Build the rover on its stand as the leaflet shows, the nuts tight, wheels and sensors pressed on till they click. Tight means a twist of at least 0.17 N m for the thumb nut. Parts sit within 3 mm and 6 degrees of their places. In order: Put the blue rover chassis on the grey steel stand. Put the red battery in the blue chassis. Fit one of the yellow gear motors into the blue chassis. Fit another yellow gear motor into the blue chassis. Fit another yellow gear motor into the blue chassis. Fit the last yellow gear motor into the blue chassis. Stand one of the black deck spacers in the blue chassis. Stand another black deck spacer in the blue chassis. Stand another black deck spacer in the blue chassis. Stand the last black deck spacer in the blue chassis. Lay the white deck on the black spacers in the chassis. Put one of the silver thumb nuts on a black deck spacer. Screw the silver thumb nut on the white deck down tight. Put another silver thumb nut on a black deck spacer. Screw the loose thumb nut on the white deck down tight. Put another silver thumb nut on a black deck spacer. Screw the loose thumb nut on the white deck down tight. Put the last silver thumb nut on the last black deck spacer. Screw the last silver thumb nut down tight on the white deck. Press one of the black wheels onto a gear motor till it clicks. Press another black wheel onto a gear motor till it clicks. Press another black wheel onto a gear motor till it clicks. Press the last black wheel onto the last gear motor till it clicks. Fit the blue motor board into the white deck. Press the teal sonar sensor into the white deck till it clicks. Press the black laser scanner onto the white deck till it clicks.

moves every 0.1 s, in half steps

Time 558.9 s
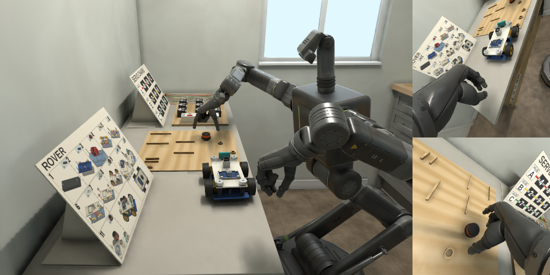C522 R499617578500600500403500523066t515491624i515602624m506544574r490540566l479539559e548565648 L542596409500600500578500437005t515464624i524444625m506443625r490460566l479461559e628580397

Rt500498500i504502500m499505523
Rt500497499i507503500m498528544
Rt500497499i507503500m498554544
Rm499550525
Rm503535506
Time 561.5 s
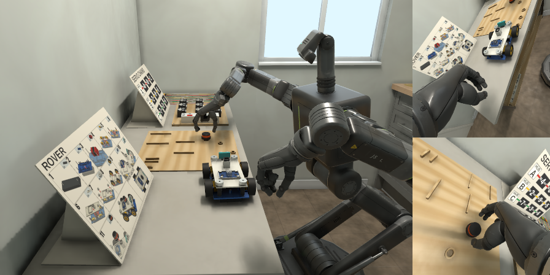C522 R499619578500600500403500523061t515510625i523588626m506584625r490540566l479539559e547566648 L542596410500600500578500437005t515464624i524444625m506443625r490460566l479461559e628580397

R502514499500502500500i500497500r500500501
R501526502t500503500i500496500m500497500
R501528502500502500500t500504500m500495500
R501524502t500504500i500496500m500495500
R501512502t500504500i500496500m500495500
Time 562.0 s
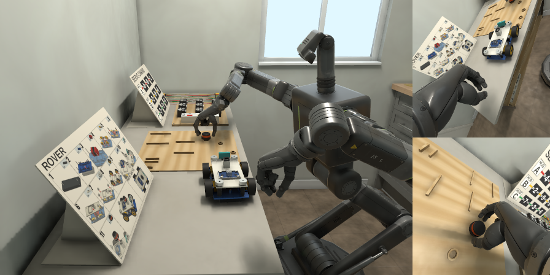C522 R499624577500600500403500525053t515513625i523583626m506580625r490540566l478539560e546568647 L542596410500600500578500437005t515464624i524444625m506443625r490460566l479461559e628580397

Rt500504500i500496500m500495500
Rt500504500i500495500m500495500
Rt500504500i500495500m500495500
Rt500504500i500494500m500495500
Rt500504500i500494500m500495500
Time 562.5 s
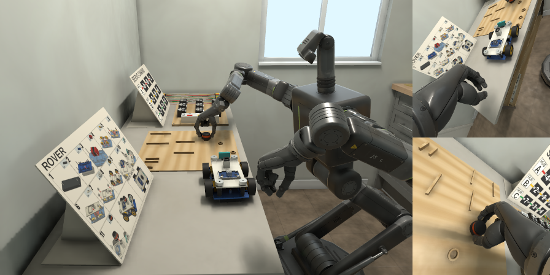C522 R499625577500600500403500525039t515519625i523575626m506572626r490540566l478539560e546568647 L542596410500600500578500437005t515464624i524444625m506443625r490460566l479461559e628580397

Rt500505500i500494500m500498500
Rt500500499i500494500m500500499
R501486502t500502499i500498499m500498499
R501476502t501509499i500496499m500495499r500500498l501500498
R501476502t501509499i500496499r500500497
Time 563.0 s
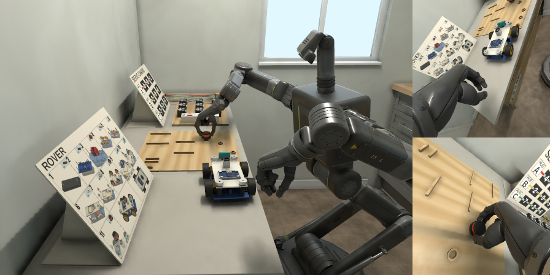C522 R499623577500600500403500525033t515521624i524569625m506570625r490540566l479539560e546567648 L542596410500600500578500437005t515464624i524444625m506443625r490460566l479461559e628580397

Rt500509499m500496499l501500497
Rt500510498i499494499m500493498r500500497
Rt500511498i499493499r500500497l500500497
Rt501513497i499493498m500492497r500500497
R505488484500492500500t501514497m500492497r500500497l500500498
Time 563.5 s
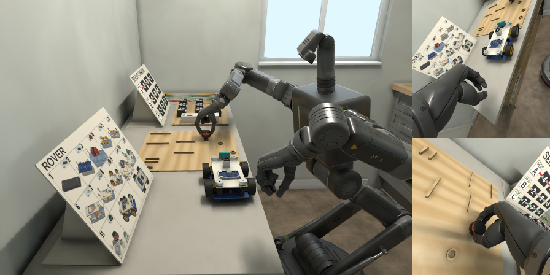C522 R499621577500600500403500525031t515522624i524568626m506569625r490540561l479539555e546567648 L542596410500600500578500437005t515464624i524444625m506443625r490460566l479461559e628580397

R510470454500478500500t501515497i499493498m500491497l500501498e487474480
R518454418500462500500t501516496i499492498r500501498
R523448392500450500500t502517496m500490497r500501498l500501498
R526450376500442500500t502519495i499491498m500489496
R525452372498436501500t502519495r500501498l500501498e465464438
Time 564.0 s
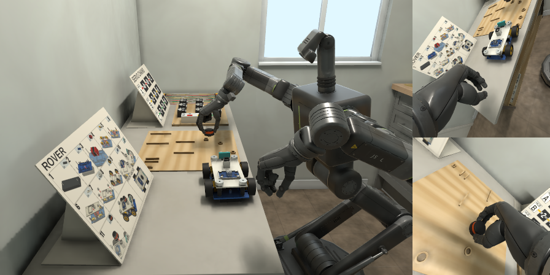C522 R503612557500600501400501492031t515523624i524568625m506569626r490541558l478541552e539560638 L542596409500600500578500437005t515464624i524444625m506443625r490460566l479461559e628579397

R525456369497432500500t502520495i499490498m500488496
R527458371497430500500t502521494m499487495r500501499
R528462370497428500500i498489497r500501499
R527462371498428501500e465490416
R527466368498430501500e466492407
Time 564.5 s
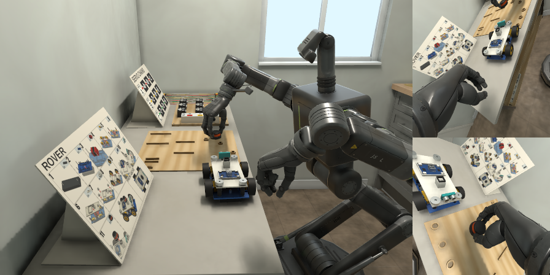C522 R509602523501600501423501436030t515523624i524568626m505569626r490542556l478541551e530554619 L542596409500600500578500437005t515464624i524444625m506443625r490460566l479461559e628579397

R526468366497432500500e468498403
R527472365497434500500
R526480366497436500500
R524496380498444501500
R518514403497454500500
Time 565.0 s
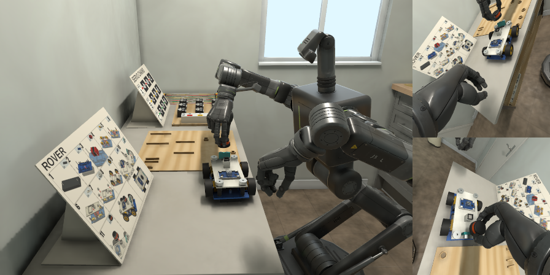C522 R515597490500600501468501405030t515523624i524568625m505569626r490542556l478541551e523557592 L542596409500600500578500437005t515464624i524444625m506443625r490460566l479461559e628579397

R512522437497470500500e492526438
R506514472497484500500
R503502498498496501500
hold
hold
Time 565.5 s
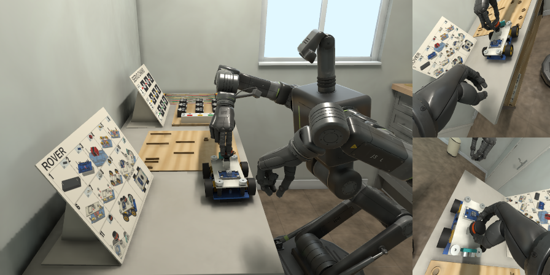C522 R517600482501600500482500402030t515523624i524568625m505569626r490542556l478541551e522560584 L542596410500600500578500437005t515464624i524444625m506443625r490460566l479461559e628579397

hold
hold
R500498503
hold
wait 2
R501500502498500507500
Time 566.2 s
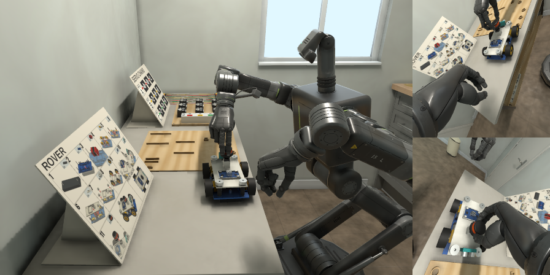C522 R516600482501600500481500402030t515523624i524568625m505569626r490542556l478541551e522560584 L542596409500600500578500437005t515464624i524444625m506443625r490460566l479461559e628579397

R503504500497500512500
R504504502499500511500
hold
R502502503
R500506503
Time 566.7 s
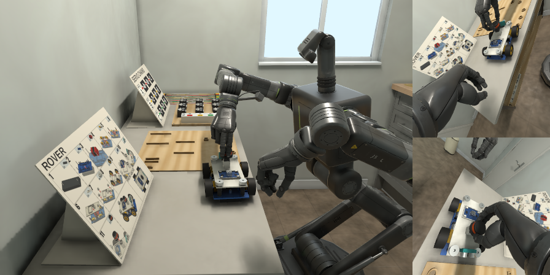C522 R516601481494600499482498402030t515523624i524568625m505569626r490542556l478541551e522560585 L542596409500600500578500437005t515464624i524444625m506443625r490460566l479461559e628579397

R500508503t501521495i499490497m500486494
R502506503
R502506503
R500506503
hold
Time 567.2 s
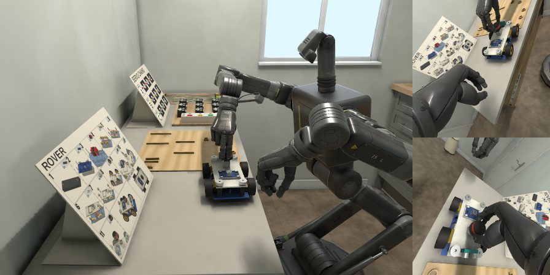C522 R517603481494600499482498402030t515522624i524567625m506569625r490542556l478541551e522561585 L542596409500600500578500437005t515464624i524444625m506443625r490460566l479461559e628579397

hold
R500506503t503533489i498486496m500482492
R500512503t504540484i497481494m500478490
R501516504t504541483m500478489
R501520504t504542483i497481494m499477489
R501522502t504541483
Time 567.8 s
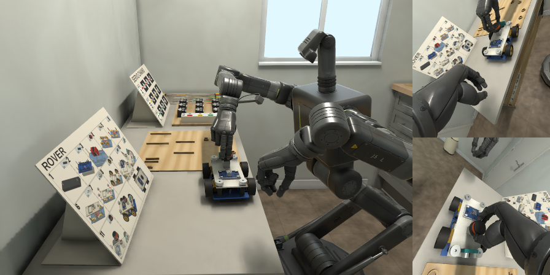C522 R516603481494600498481497402030t514524624i524567625m506569625r490542556l478541551e522561585 L542596410500600500578500437005t515464624i524444625m506443625r490460566l479461559e628579397

R501526502t505541483i497479493m499478491
R498526504
R498528504
hold
hold
R498520504
